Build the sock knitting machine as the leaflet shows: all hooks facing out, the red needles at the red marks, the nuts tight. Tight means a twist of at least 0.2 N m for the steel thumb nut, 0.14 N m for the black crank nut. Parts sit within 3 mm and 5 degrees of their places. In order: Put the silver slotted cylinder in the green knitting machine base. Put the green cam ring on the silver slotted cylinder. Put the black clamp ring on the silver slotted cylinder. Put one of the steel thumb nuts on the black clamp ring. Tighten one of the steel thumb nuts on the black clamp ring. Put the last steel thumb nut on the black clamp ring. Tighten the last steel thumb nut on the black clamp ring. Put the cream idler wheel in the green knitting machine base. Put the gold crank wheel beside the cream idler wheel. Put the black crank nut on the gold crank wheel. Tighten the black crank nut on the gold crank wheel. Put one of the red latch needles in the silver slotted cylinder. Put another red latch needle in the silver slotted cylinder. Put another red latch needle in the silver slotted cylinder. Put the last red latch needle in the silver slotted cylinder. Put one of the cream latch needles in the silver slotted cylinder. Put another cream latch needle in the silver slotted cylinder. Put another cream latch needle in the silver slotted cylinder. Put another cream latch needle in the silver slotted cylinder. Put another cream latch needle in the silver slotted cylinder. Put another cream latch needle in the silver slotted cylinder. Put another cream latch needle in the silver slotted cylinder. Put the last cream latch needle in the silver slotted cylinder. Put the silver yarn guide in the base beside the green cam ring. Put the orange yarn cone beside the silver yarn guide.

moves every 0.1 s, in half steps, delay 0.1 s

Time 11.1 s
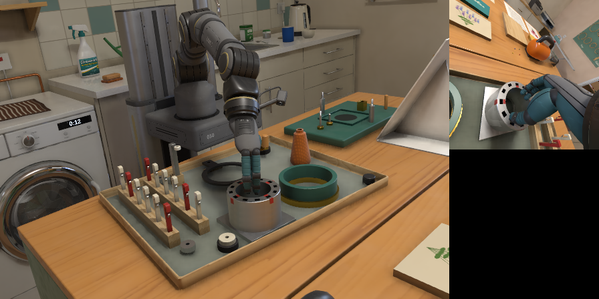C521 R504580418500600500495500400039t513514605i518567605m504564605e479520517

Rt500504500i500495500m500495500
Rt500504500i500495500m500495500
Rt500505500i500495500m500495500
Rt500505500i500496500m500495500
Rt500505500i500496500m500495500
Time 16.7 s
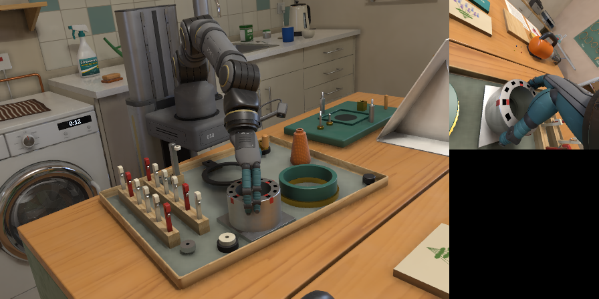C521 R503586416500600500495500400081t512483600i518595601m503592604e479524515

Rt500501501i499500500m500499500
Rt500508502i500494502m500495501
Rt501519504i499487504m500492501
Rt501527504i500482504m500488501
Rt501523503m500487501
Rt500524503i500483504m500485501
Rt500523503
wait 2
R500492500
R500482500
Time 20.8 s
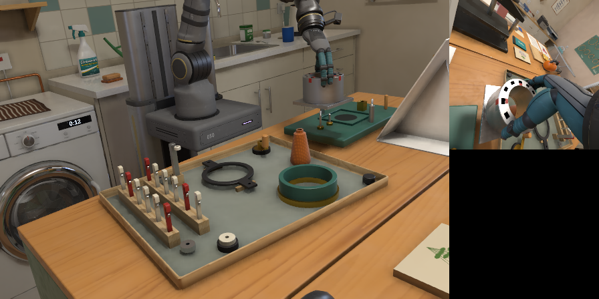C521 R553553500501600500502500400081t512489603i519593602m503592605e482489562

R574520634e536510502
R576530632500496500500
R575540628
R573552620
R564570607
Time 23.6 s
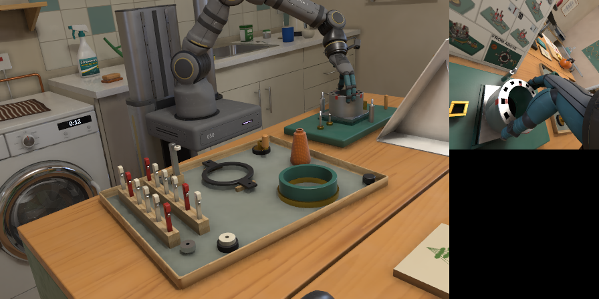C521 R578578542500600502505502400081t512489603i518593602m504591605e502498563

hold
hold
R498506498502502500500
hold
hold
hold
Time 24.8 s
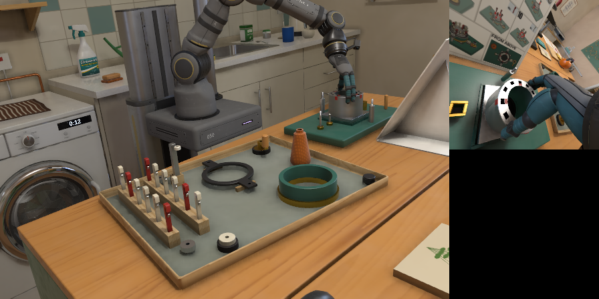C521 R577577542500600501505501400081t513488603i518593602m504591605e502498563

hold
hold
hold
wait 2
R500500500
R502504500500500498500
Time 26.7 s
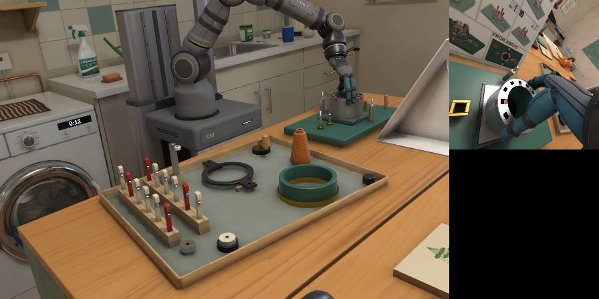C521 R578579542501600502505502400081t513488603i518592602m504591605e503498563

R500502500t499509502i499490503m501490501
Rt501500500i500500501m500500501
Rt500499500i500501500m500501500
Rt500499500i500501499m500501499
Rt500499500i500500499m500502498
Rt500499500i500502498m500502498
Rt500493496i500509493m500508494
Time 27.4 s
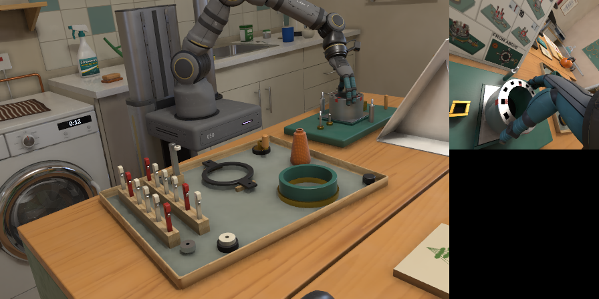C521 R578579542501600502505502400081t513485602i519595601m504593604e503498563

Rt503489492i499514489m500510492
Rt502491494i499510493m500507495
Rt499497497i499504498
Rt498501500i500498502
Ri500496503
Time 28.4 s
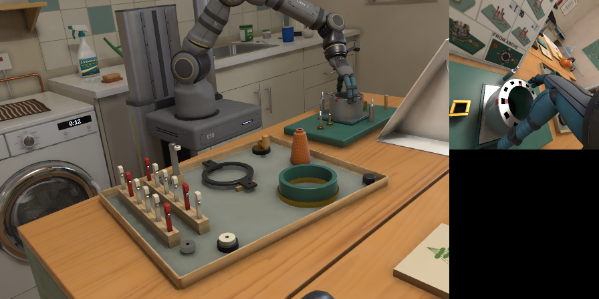C521 R578579542501600502505502400081t513476596i518603596m503603597e503498563

R498478500
R496458496
R491452482500502502500
R484464461498506502500
R474478427494512506500
R462486398488518509500
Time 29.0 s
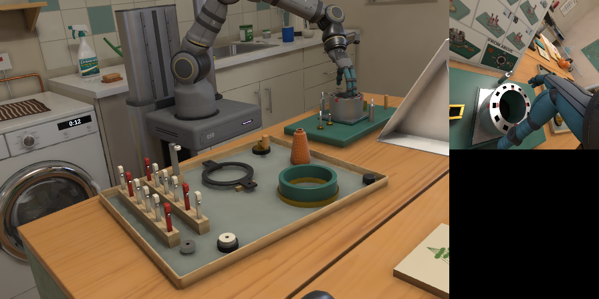C521 R577573541500600502504501400081t513477596i518603596m503603597e500497563

R453490376485524511500
R446492363483528511500
R444492359479532513500
R444494357477536513500
R446498357475536513500
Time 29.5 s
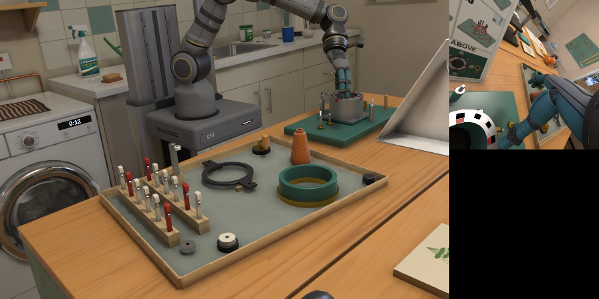C521 R568570518493600493489492401081t513477596i518602596m503603597e499497560

R446502357473538512500
R448506359472538510500
R450510359470538510500e533548452
R448514359470536508500
R446518359468534508500
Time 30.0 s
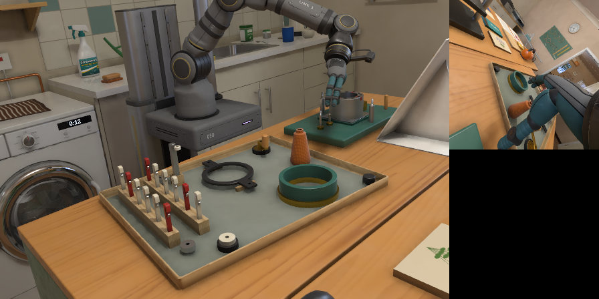C521 R557570490482596479466474410081t513476596i518602596m503603597e505503553

R442526357470532506500
R442534357470530506500
R446548365474526503500
R453558380476522503500
R467562412482516503500
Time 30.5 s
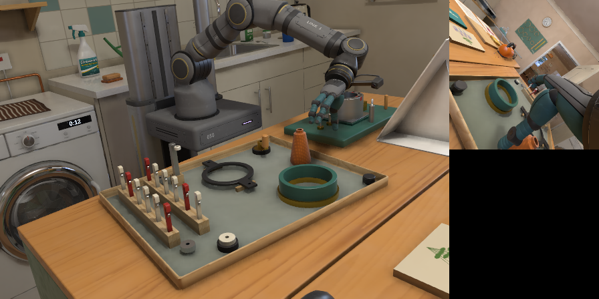C521 R546575462471590467449456426081t513476596i518602596m503603597e511516542

R479562445486510501500
R490546472
hold
hold
R500506498500500500500
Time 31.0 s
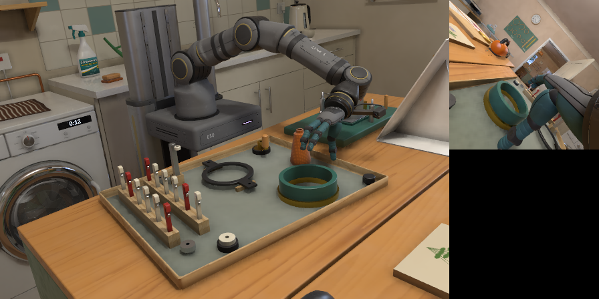C521 R541584450467586462444450434081t513476596i518602596m503603597e514528535

R500504500
hold
hold
Rt500501501i500498501m500499500
Rt501505503i500494504m500496502
Rt501509506i500490507m500492506
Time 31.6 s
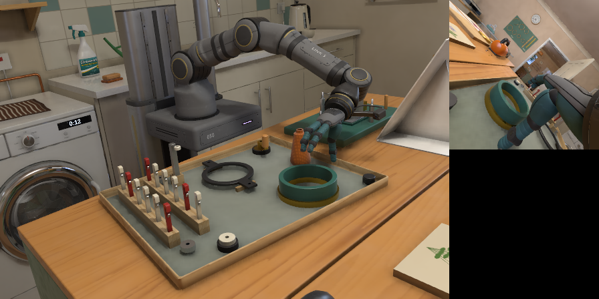C521 R541585450467586462444450434081t513477596i518601597m503602597e514529535

Rt501511506i500488507m500489507
Ri500492504m500490505
Rt499505502m500494503
hold
hold
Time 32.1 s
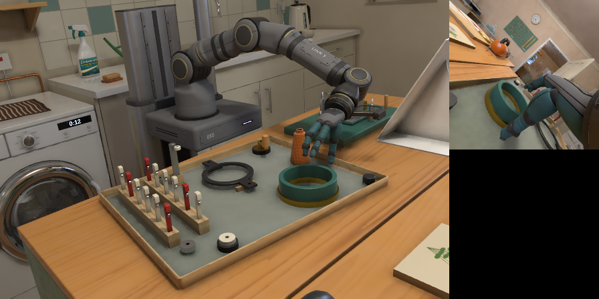C521 R541585450467586462444450434081t513489603i517587605m504590605e514529535

Rt500508502i500497501m500497500
Rt500513502i500492501m500491500
Rt500515501i500489500m500488500
Rt500511500m500488500
Rt500509499m500488500
Rt500510500i501494499m500488500
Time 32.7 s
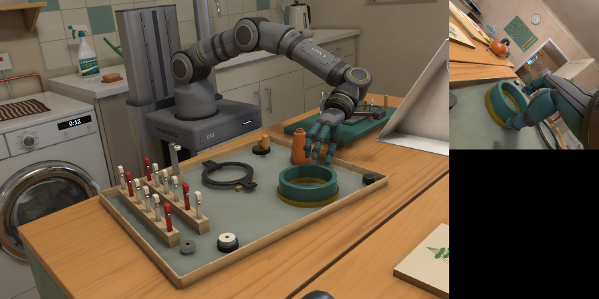C521 R541585450467586462444450434060t513504605i517575606m504578605e514529535

Rt500507500i500489500m500488500
Rt500505500i500488500m500495500
Rt500503500i500495500m500495500
Rt500503500i500496500m500497500
Rt500499500i500499500m500499500
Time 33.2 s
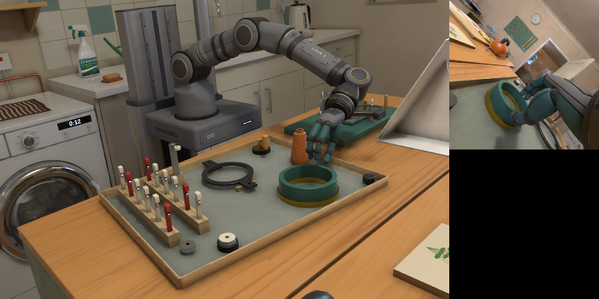C521 R541585450467586462444450434037t513514605i518564605m504564605e514529535

Rt500507499i500494499m500498499
Rt500502500i500499500m500499500
Rt500507499i500496499m500497499
Rt500499500i500502500m500499500
hold
Rm500501501
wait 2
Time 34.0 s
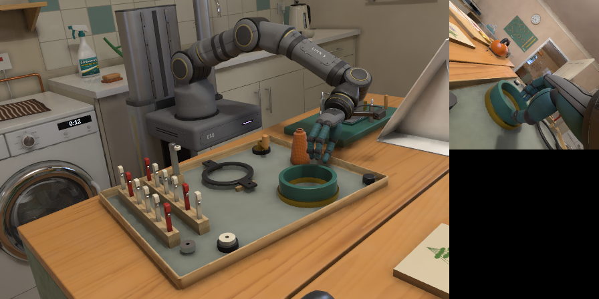C521 R541585450467586462444450434032t513517604i518562605m504562605e514529535

R500518498
R498534498
R498548496
R500546498
R500536498
hold
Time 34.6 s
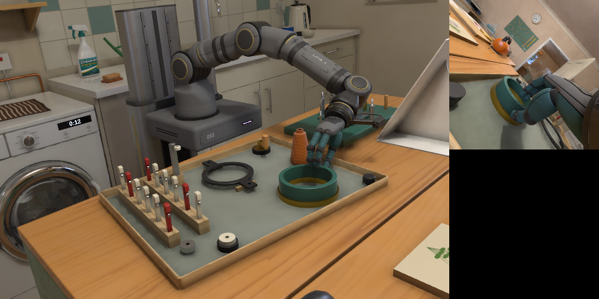C521 R541591450467586462444450434032t513517604i518562605m504562606e515532535

hold
Rt500503500i500499500m500496499
Rt500505500i500496500m500494499
hold
Rt500504500i500496500m500496500
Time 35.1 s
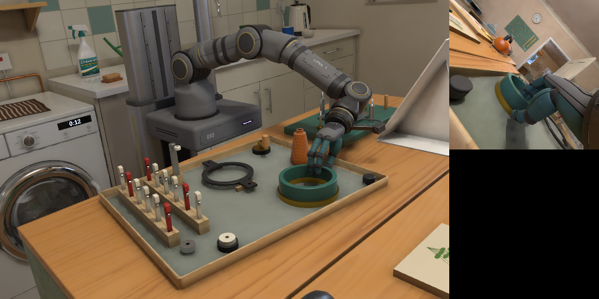C521 R541593450467586462444450434028t513519604i518561605m504559605e515534534

Rt500504500i500496500m500496500
Rm500496500
Rt500503500i500496500m500496500
Rt500504500i500496500m500496500
Rt500504500m500496500
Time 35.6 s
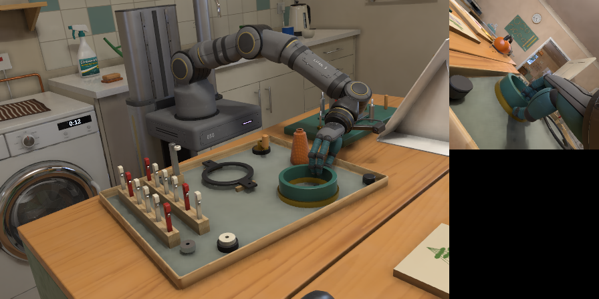C521 R541593450467586462444450434016t513524604i518555605m504552605e515534534

Rt500504500i500496500m500496500
Rt500499500i500496500m499500500
Ri500496500m500501500
Ri500496500
Rt500502500i501500500m500499500
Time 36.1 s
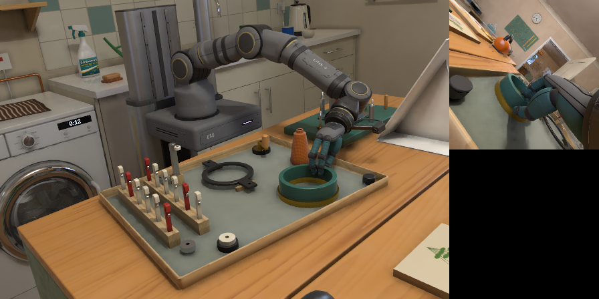C521 R541593450467586462444450434012t513525605i518549605m504551605e515534534

Rt501510497i500496498m500497498
Rt501517494i499491496m500494497
Rt502521492i499488495m500493497
R500498500
R500478500
R500454502500498500500
R503424512502492500500
R506406528504484500500e472408528
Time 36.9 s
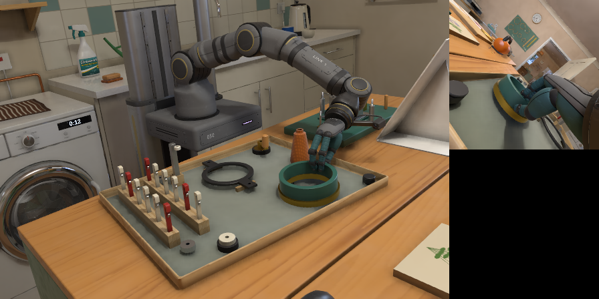C521 R541589450468587462444450434007t513530604i518549605m503550605e515532535

R513396555504476498500e462386544
R521400581506468498500
R528412607506464498500
R533428624506460498500
R536446634506458498500
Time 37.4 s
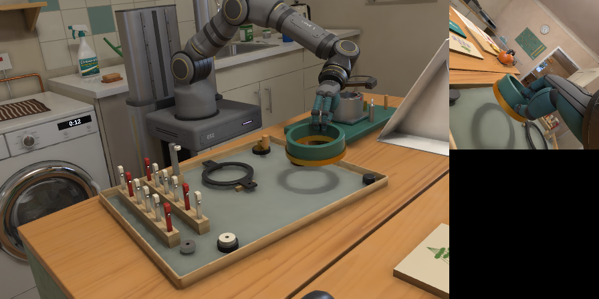C521 R545571463477589460456454423007t513530604i518548605m503550605e508511543

R536460636504456498500
R534474632504454496500
R533482628502454498500
R533490626500454498500t502517494m501492496
R531494624498454498500
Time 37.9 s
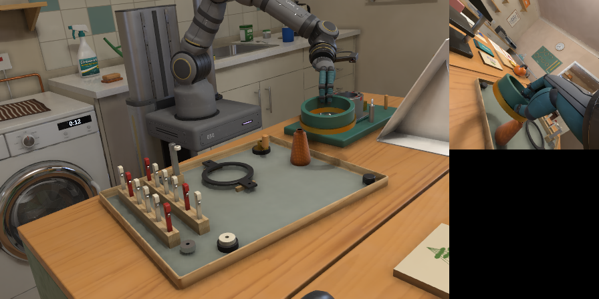C521 R553564488492590457481457412007t513530604i518548605m503550605e497496558

R531496624498454498500
R529496625496454498500
R529498629494454498500
R530500633492454498500
R532502636492454498500
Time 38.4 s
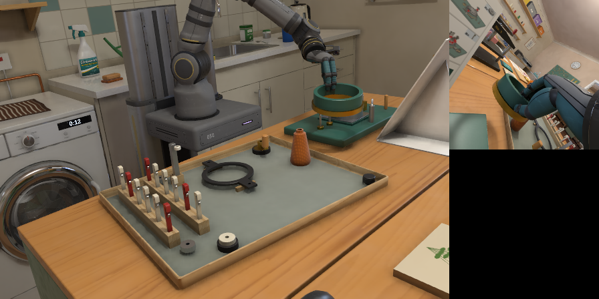C521 R560563512507589455508455411007t513530604i518548605m504550605e488490567

R534504640492456496500
R536506642490458499500
R536508642488460499500
R534510632490466499500
R529512619490472499500
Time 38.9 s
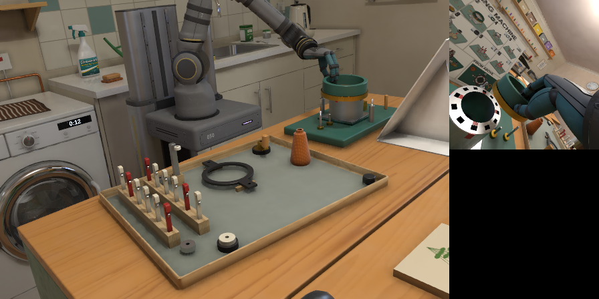C521 R567564540521586453532449420007t513530604i518548605m504550605e485489572

R519518589494480498500
R511522559496486498500
R506520532
hold
hold
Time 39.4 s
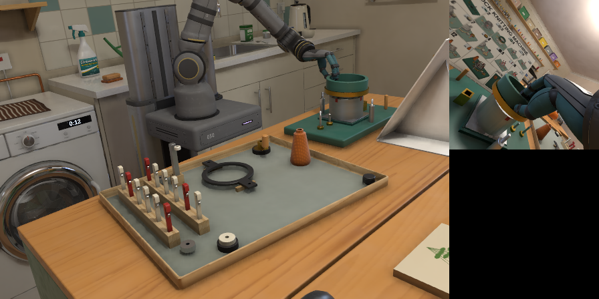C521 R571568554527584454541447426007t513530604i518548605m504550605e489491574

R500500500498500498500
hold
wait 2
R494506498490500493500
R490512499481500485500
R490514501479500485500
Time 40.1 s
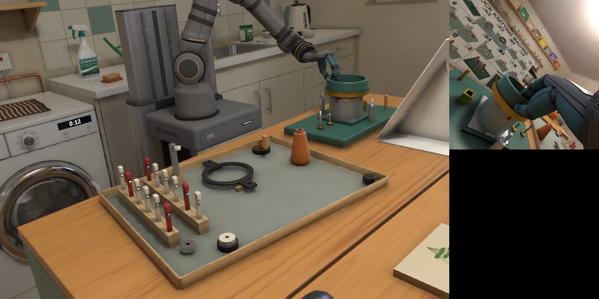C521 R571568554527584453541445427007t513530604i518548605m504550605e490491575

R494512502485500487500t503517494m500491495
R496512500492500492500
R498514498
R498516498
R500516496502500502500
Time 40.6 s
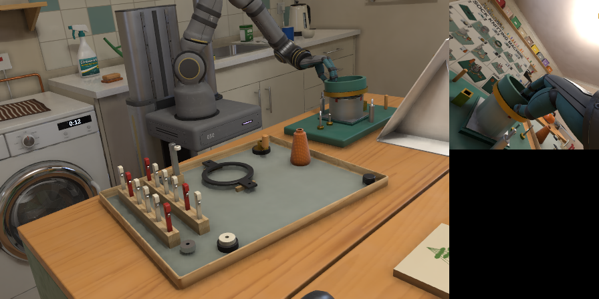C521 R570570554533577445536436432007t513529604i518548605m503549605e495493575

R502516496506500504500
R502514496508500506500
hold
R500504498504500502500
hold
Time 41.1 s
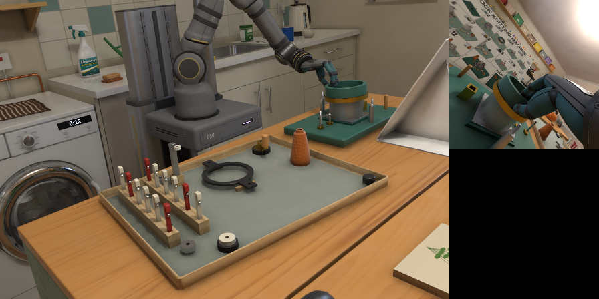C521 R571573554531580448538440430007t514529604i518548605m503549605e496493575

hold
hold
R500510498502500502500
R500520498504500504500
R500520498
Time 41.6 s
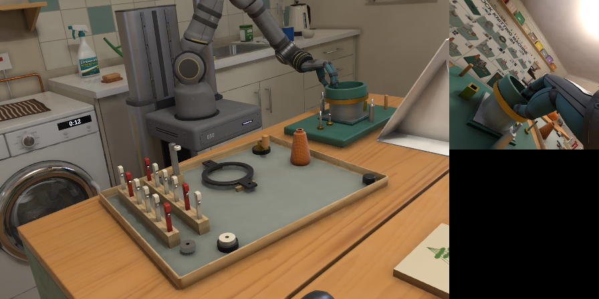C521 R571574554531581450539441429007t514529604i518548605m503549605e495493575

hold
hold
hold
hold
R500502498t501509497i499494498m500496498
Rt500499500i500499500m500499500
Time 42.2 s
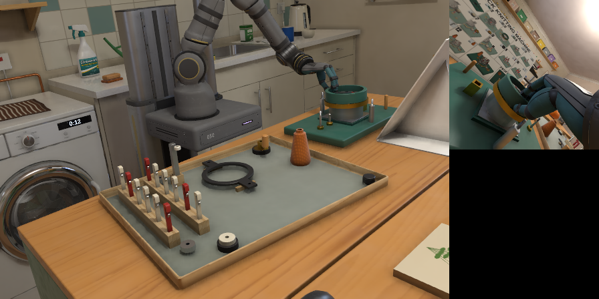C521 R571576554530582451539443428007t514529604i518548605m503549605e496494575

Ri500501500m500501500
Rt500499500i500501500m500501500
R498500500500500500500t500500499i500502499m500502499
Rt500498500i500503500m500503500
Rt500495500i500507500m500506500
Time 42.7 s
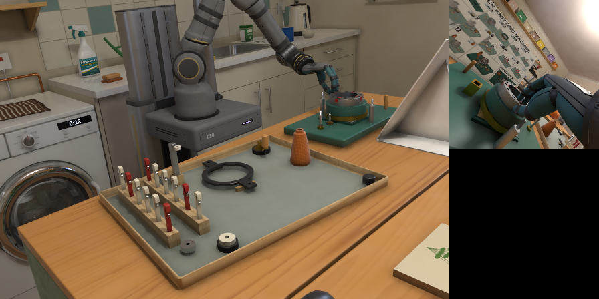C521 R571576554530582451539443428012t513527604i518551605m503552605e497494575

Rt499495500
hold
hold
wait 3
R500482498
R498462494
